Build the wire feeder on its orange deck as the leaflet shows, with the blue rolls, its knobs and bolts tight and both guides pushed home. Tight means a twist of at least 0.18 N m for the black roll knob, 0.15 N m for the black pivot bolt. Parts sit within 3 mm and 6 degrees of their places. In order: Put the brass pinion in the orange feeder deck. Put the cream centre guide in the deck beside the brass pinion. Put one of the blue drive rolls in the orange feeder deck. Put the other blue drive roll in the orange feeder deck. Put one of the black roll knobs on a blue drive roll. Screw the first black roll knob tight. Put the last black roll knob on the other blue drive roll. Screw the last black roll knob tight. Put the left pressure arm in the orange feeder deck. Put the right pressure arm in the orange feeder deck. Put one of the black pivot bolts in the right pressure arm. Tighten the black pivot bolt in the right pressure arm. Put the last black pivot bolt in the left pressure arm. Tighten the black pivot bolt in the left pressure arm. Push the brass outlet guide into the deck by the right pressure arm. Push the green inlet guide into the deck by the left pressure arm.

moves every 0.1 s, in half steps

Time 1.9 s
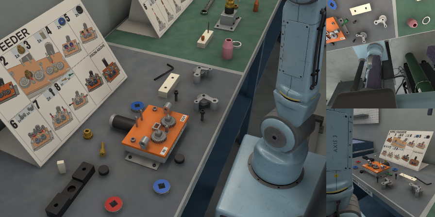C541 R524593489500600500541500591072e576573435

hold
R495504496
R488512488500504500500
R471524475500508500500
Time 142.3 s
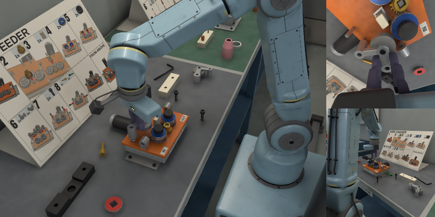C541 R482656413500600500566500425014e557576427

R502510501
R502510501
R500510500
R500510500
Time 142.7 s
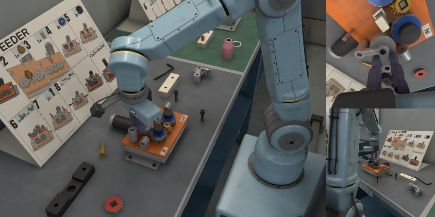C541 R482659413500600500566500425014e556576427

R500508500
R500508500
R500508500
hold
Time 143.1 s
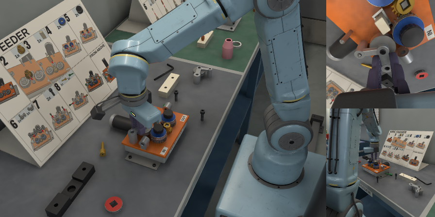C541 R482660413500600500566500425014e555576427

hold
R500500500
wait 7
R500500500500500500514
R500500500500500500504
hold
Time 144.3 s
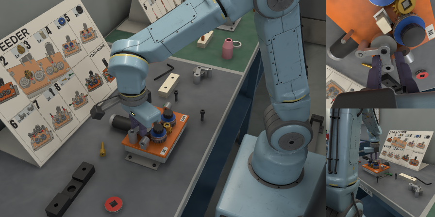C541 R482660414500600500566500425021e555576427

R501494498
R499484502
R503470508
R509462515500496500500
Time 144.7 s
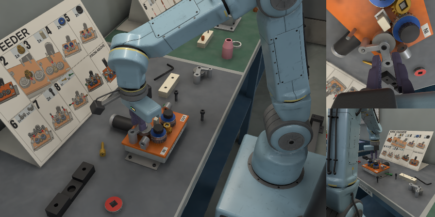C541 R482655414500600500566500425018e557576427

R518468534500492500500
R530484554501488498504
R542496576501484498500
R552502593500480500500
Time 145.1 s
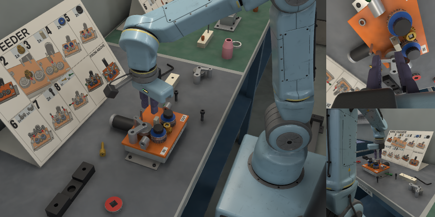C541 R490652427500600500574500433022e565574429

R558508604500478500500
R562514606500476500500
R560520605500476500500
R562522606500478500500
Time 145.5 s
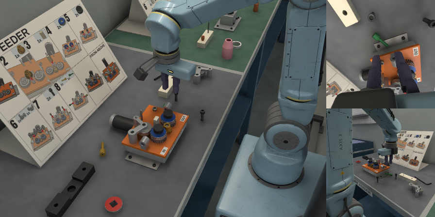C541 R503656450500600499585500447022e575573430

R559526607503478499500
R558526604503478499500
R557526602500478500500
R556524595500480500500
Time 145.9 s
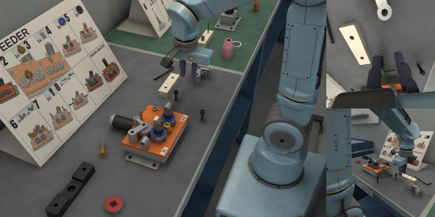C541 R517661472499600499592500461022e577573432

R544520577501484498500
R533514557503486499500
R522510542502490501500
R514508528500494500500
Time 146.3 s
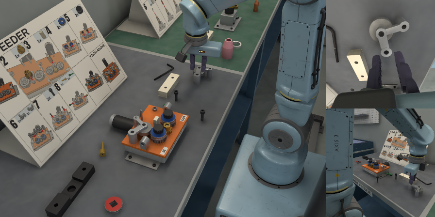C541 R523664484499600500595501470022e576573435

R509506519
R507504514501498498500
R505502509
R502502505
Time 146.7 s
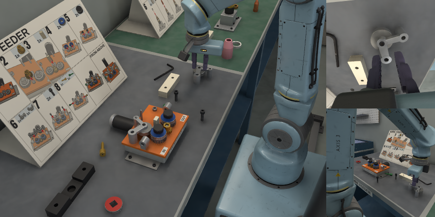C541 R525665486500600500596500472022e574573436

hold
hold
hold
R497510501
R497520503500498500500
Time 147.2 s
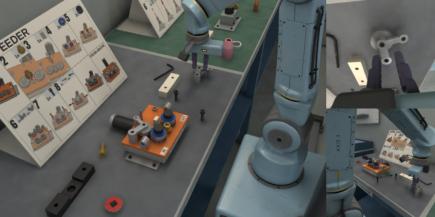C541 R525666487500600500596500472022e574573436

R497524501
R500520500
R503512499
R503506499500500500477
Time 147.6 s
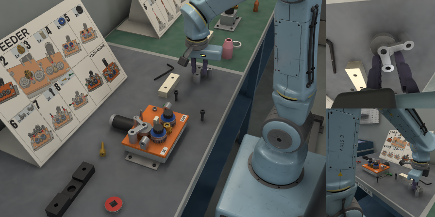C541 R525670487501600500596499473022e572574438

hold
hold
hold
hold
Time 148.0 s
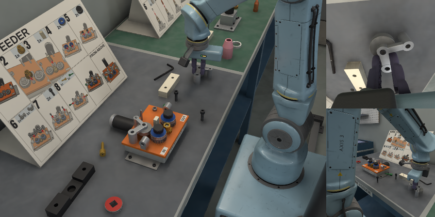C541 R525670487500600500596500473014e572573438

R500500500
R500496500
R499486497500496500500
R494476493500486500500
R487472479500460500500
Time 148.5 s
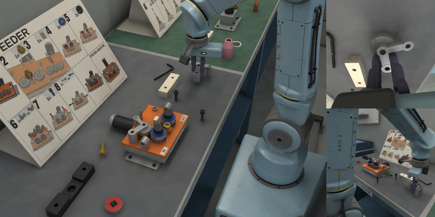C541 R524667485500600500598500481014e573573437

R480470464500432500500
R475472451500412500500
R469476444500402500500
R468476441500396500500
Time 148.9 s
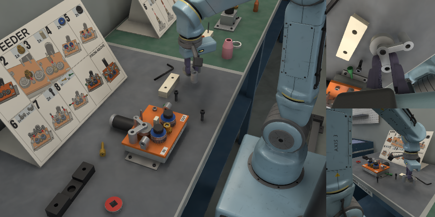C541 R518661475500600500589500546014e577573433

R470478442500396500500
R468478441500394500500
R468478441500394500500
R468478441500394500500
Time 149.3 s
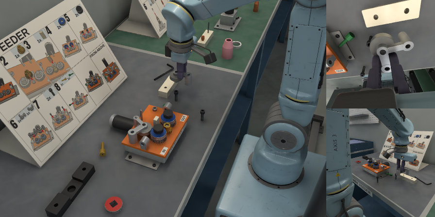C541 R511656462500600500528499596014e579572430

R468480441500396500500
R470480442498396499500
R469478444498396499500
R467480443499396502500
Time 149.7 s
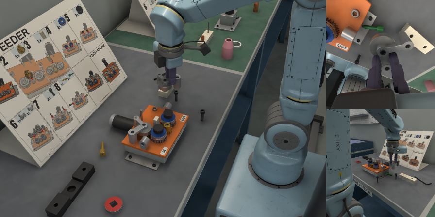C541 R504652449501600500452500588014e578573429

R466478442499394502500
R469478444500398500500
R471480449500404500500
R477484456499420502500
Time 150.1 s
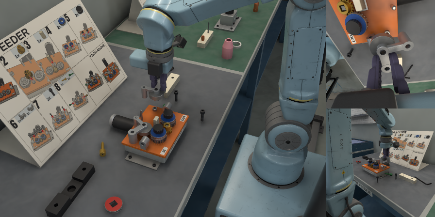C541 R497648438500600500405500532014e575573429

R481490468499438502500
R488496478500458500500
R491502485500472500500
R497508492500486500500
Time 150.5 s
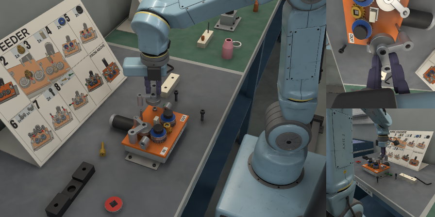C541 R494647433500600500400500503014e573573429

R499510497498494499500
R500508500
R500506500
hold
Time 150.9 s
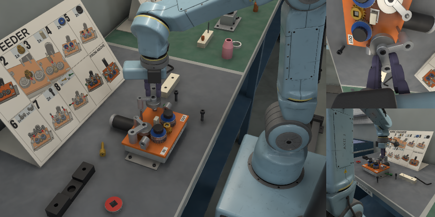C541 R494649433500600500400500502014e572573429

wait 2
R500502500
R500506500
R500510500
R500510500
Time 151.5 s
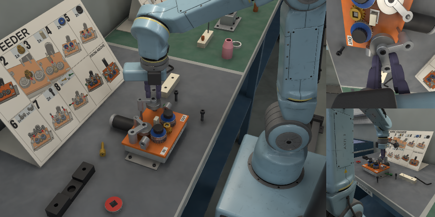C541 R494651433500600500400500502014e571573429

R500508500
R500508500
R500510500
R500510500
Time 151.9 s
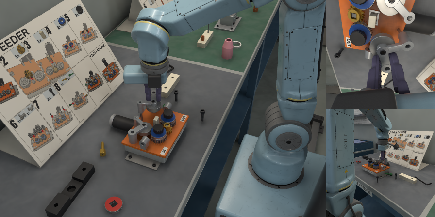C541 R494653433500600500400500502014e571573429

R500508500
R500508500
R500510500
R500510500
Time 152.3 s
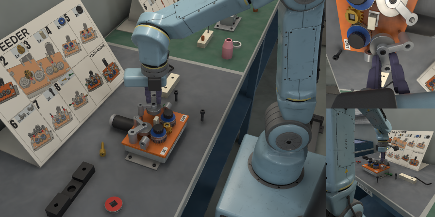C541 R494655433500600500400500502014e570573429

R500508500
R500510500
R500510500
R500510500
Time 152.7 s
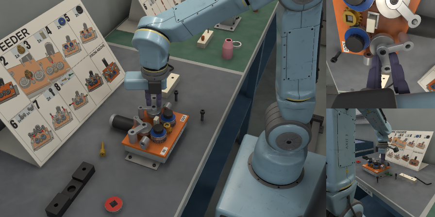C541 R494657433500600500400500502014e569573429

R500508500
R500508500
R501510498
R501510498
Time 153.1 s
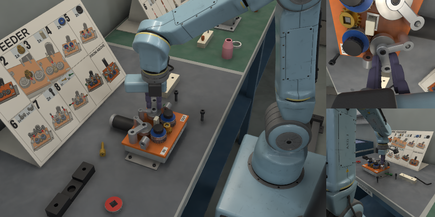C541 R494660433500600500400500502014e568574429

R500506500
R500504500
hold
hold
R500500500
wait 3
R500500500500500500514
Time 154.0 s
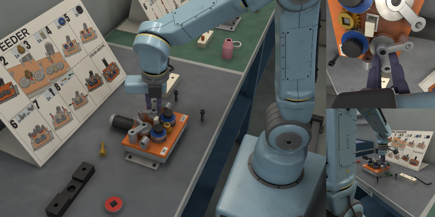C541 R494660433500600500400500502014e568574429

R500500500500500500504
R500498500
R502490501
R505480504
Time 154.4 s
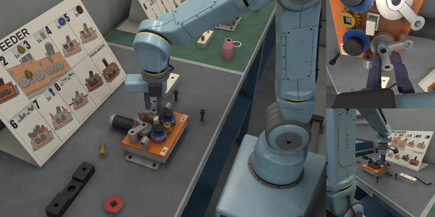C541 R495659433500600500400500502018e568573429

R510472513
R518474529500502500500
R532488554500504500500
R542508572500506500505
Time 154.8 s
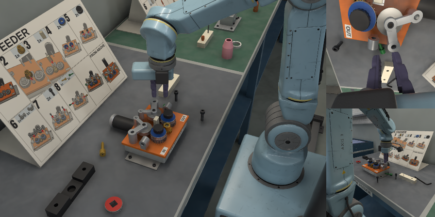C541 R500655441500600500400500504018e574573429

R543526574500506500500
R540532566500504500500
R530528552500504500500
R523522538
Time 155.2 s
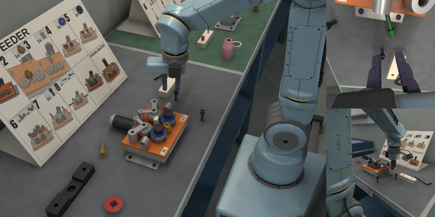C541 R508661454500600499400500507023e577573430

R515518526
R509514519
R508508512501502498503
R505504509500502500503
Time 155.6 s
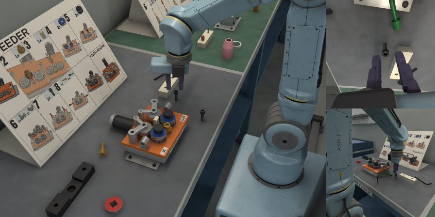C541 R510663458500600500400500508026e576573431

R502504505500500500497
R500502504
hold
R502500501
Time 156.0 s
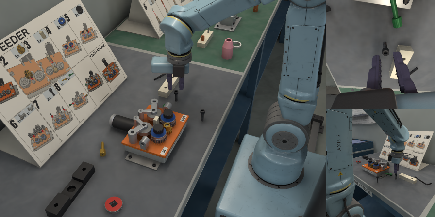C541 R510664459500600500400500508021e576573431

hold
R500500500
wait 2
R498510499
R498520499
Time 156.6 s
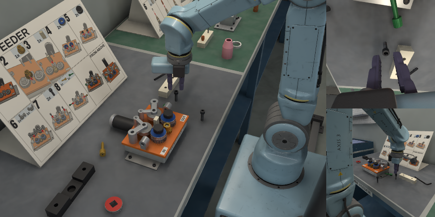C541 R510665459500600500400500508021e575573431

R498522499
R500518500
R497514501
R496508500502502501479
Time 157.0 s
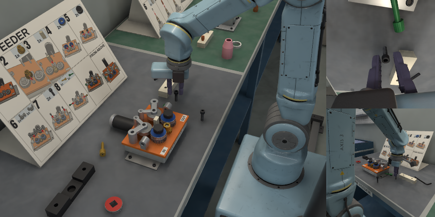C541 R510669459500600500400500508021e573573432

hold
R500500500500500500500
hold
hold
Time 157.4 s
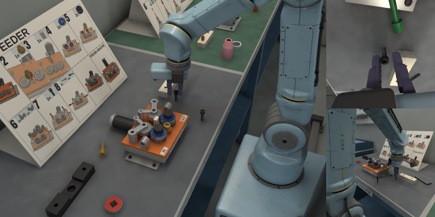C541 R510669459500600500400500509015e572573432

hold
hold
hold
R498498499
R497486497500498500500
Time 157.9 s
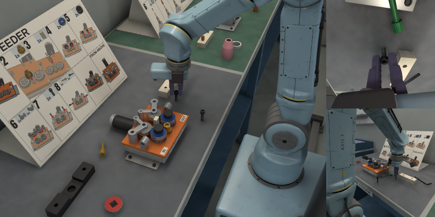C541 R510669459500600500400500509012e572573432

R494472493500496500500
R484454476500490500500
R471442460500480500500
R459432442500472500500
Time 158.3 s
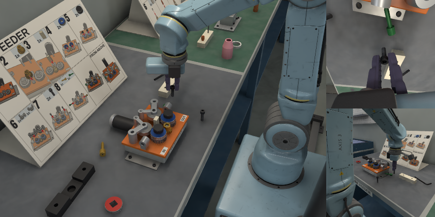C541 R506660454500600500400500500012e575573430

R454430433500468500500
R456442438500470500500
R466460451498478499500
R475484466498484499500
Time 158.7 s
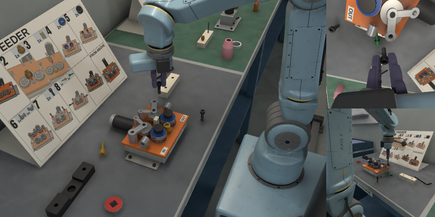C541 R497647441500600500402500480012e574573429

R483502478500488500500
R489510489
R495512496500498500500
R498510499
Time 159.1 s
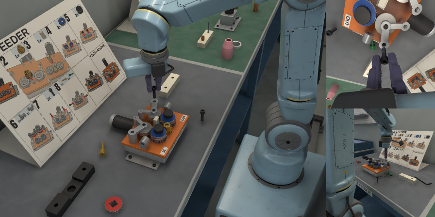C541 R494649438500600500403500474012e572573429

R500506500
hold
hold
hold
R500502500
